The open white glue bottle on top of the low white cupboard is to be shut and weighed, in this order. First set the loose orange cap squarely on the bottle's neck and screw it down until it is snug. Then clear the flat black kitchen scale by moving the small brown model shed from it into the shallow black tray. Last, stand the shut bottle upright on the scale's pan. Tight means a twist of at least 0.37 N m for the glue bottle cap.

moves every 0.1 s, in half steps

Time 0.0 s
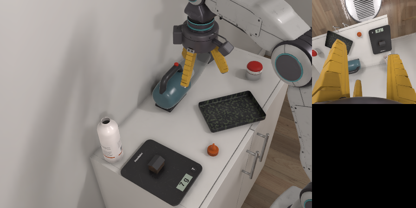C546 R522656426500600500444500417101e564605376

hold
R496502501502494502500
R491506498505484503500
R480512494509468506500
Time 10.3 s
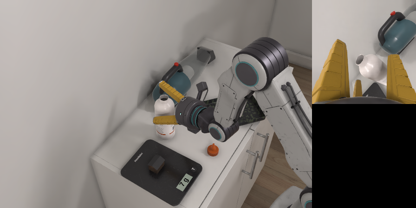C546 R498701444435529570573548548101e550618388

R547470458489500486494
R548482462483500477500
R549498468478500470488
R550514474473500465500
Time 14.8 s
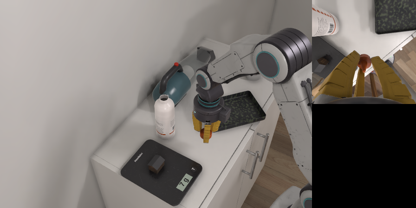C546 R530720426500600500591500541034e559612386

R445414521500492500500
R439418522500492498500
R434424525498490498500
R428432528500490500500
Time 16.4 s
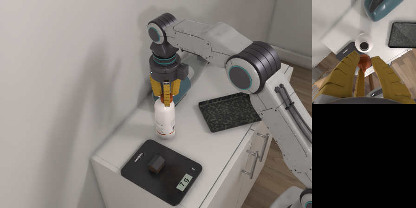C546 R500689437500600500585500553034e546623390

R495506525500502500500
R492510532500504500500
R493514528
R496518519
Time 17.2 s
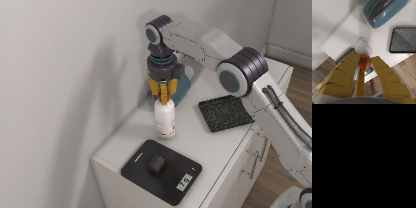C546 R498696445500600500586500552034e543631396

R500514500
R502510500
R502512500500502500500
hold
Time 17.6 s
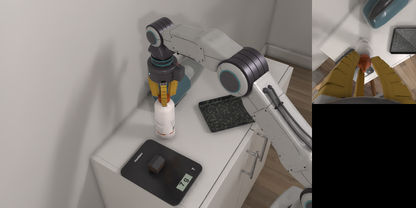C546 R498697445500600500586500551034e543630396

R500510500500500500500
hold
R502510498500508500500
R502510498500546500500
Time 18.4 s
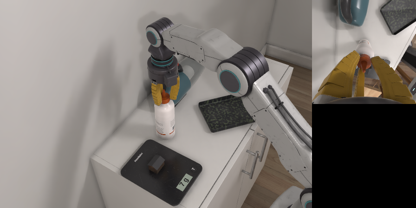C546 R498697445500600500599500490034e543630396

R500510500500614500500
R500510500498614500500
R500510500498614498500
R500510500498614500500
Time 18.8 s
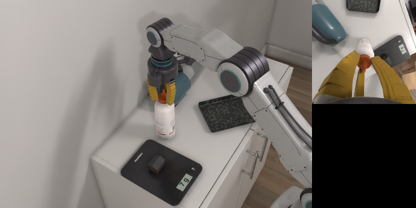C546 R498697445500600501558501419034e543630396

R500510498500612500500
R500510500500612500500
R500510500498614500500
R500510500498614498500
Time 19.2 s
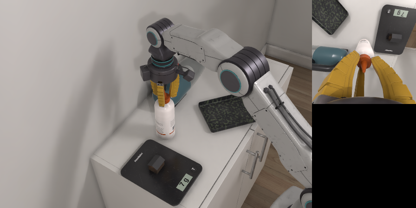C546 R498697445499600501469500405034e543630396

R500510500498614500500
R500510500500614500500
R500510500500614500500
R500510500498612500500
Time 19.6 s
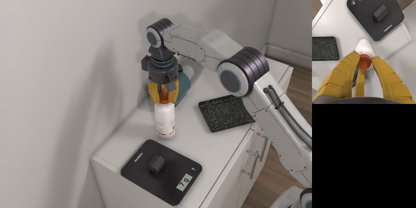C546 R498697444500600501408500460034e543630396

R500510500498612500500
R500510500498614500500
R500510500498614500500
R502510500498614500500
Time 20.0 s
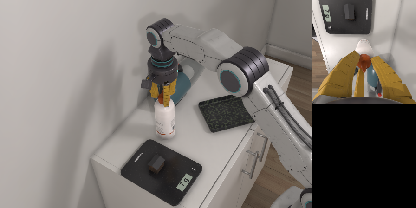C546 R498698445500600500409499541034e543630396

R502510500498614500500
R500510500498614500500
R500510500498612500500
R502510500498612500500
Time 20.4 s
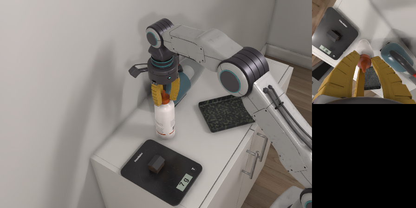C546 R498698445500600501469499595034e543630396

R502510500498614500500
R500506500498614500500
R500504500498606498515
R502502500498568500514
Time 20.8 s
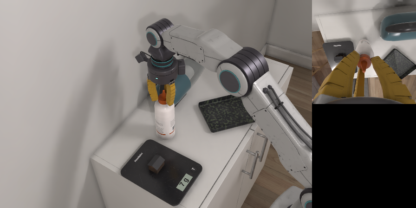C546 R498698445500600500548500588034e543631396

R502502498500526500500
hold
R500502500
hold
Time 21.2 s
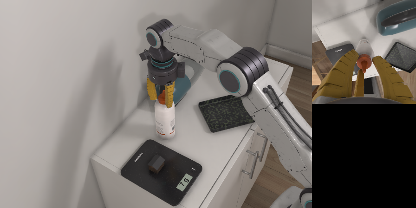C546 R498698444500600500558500582045e543631396

R500496500500494500500
R502484500500460500500
R502472500500426500460
R500478500500410500460
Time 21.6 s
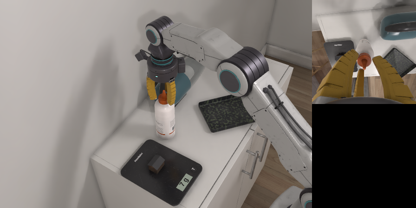C546 R498695444500600500533500595042e543630396

R500492500500408500460
R500500500500406500466
R502500502500406500500
R502500502500408500500
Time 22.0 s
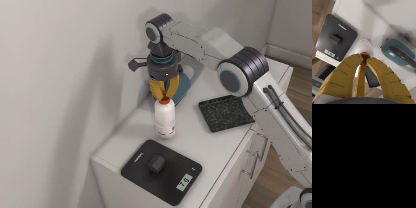C546 R498694444500600500464500593011e543630396

R500502500500414500500
R500504500500446500500
R500504500500480500500
hold
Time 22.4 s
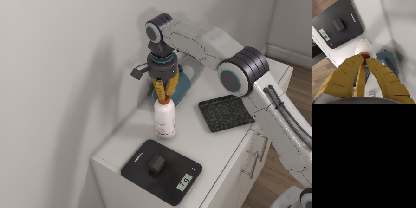C546 R498694444500600500430500571008e543630396

hold
R500506500500546500500
R502508500500586500500
R502518500500578500500
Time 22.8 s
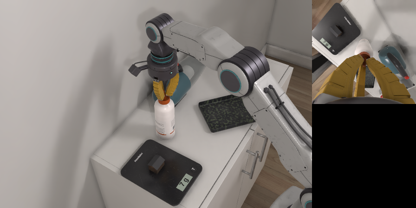C546 R498694444500600500454499589008e543630395

R502528500500554500500
R504536497498542498500
R504542497498540498500
R502544498495540497500
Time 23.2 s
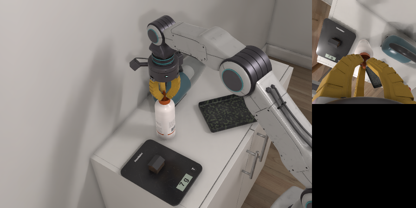C546 R498695444498600502486498599011e544629395

R502544498495540497500
R502542498495540497500
R502540498497538496500
R502540498497526496500
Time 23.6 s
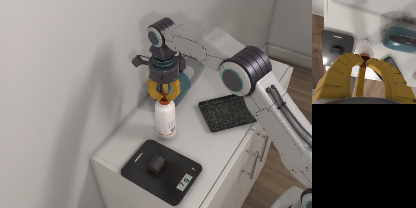C546 R498696444499600501513499599014e543629395

hold
hold
hold
R502540498495518497500
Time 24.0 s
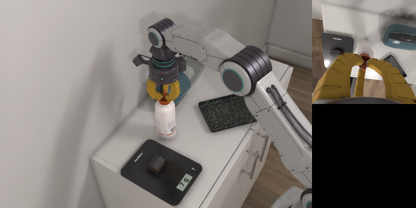C546 R498697444499600502517499599014e543629395

R502548498495534497500
R503564495495542497500
R507578495495542497500
R497502505500498500500
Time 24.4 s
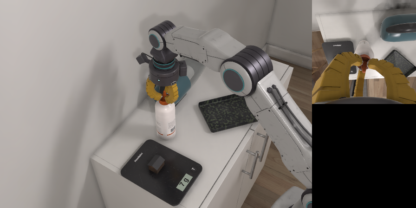C546 R498698444498600503541499591015e544628395

R497500505498486498500
hold
hold
hold
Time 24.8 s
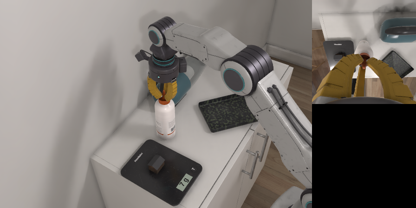C546 R498695444498600503534498594012e544628395

R498510502498502498500
R498496502
R498494500
R500494500500502500517
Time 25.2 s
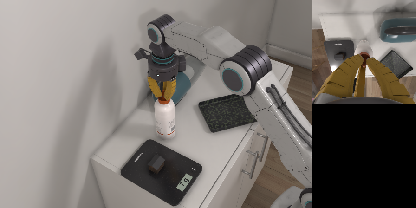C546 R498694445498600502535499594008e544628395

R500494500
hold
hold
hold
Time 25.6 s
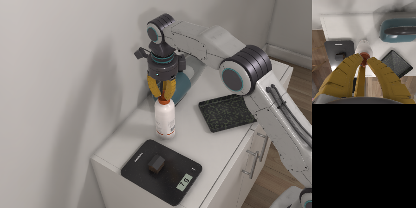C546 R497693445498600502535499594018e544628395

R502500500
R502500500500500500519
R502496500
R500492502500500500516
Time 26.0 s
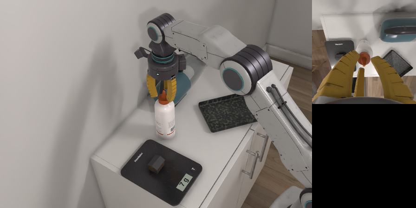C546 R498693444498600502535499594042e544628394

R500488502
R502484500500500500509
R508474490
R516470479500498498507
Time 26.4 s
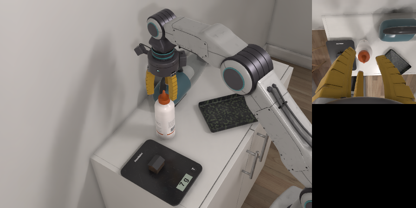C546 R498690444498600502535499594060e545627394

R522482457498496498500
R527502440498496498500
R522528426498492498500
R514550422498488498504
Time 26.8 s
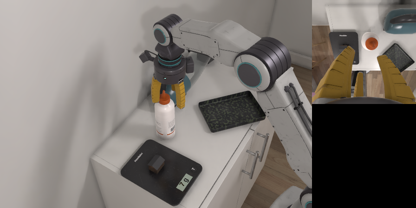C546 R503689432499600501531499595065e550616385

R495566423498486498500
R482572430498484498500
R470576439498484498500
R459576445500482498503
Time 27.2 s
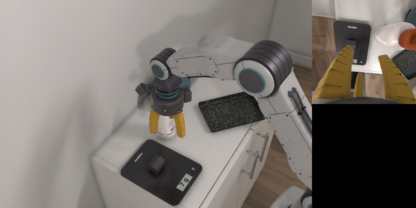C546 R501702418500600500522500598070e547615379

R453570456500484498500
R453560466500486500500
R461542479500490500500
R473524487500494500500
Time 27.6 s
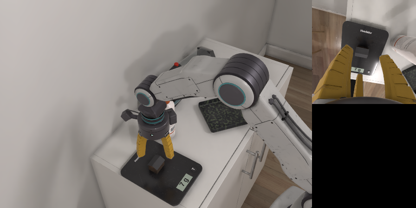C546 R490717409501600499510500600074e537622378

R489510494
R498502500
hold
hold
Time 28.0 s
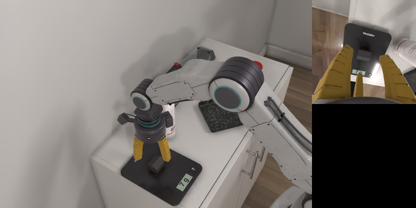C546 R488719408501600499509500600074e536623378

R502506502500498500500
R502516502500498502497
R502530502500498502507
R503540504
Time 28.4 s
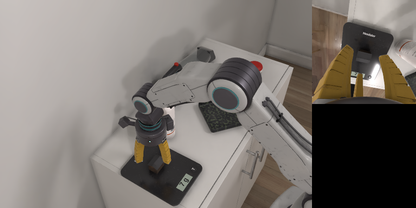C546 R488723408501600500507500600072e535624379

R503546504
R502548502500500502500
R502542500
R502534500500498502490
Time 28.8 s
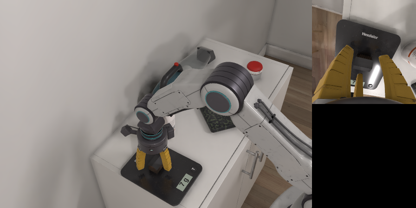C546 R489733408500600500507500600072e532629381

R502522500
R500512502500500500500
hold
hold
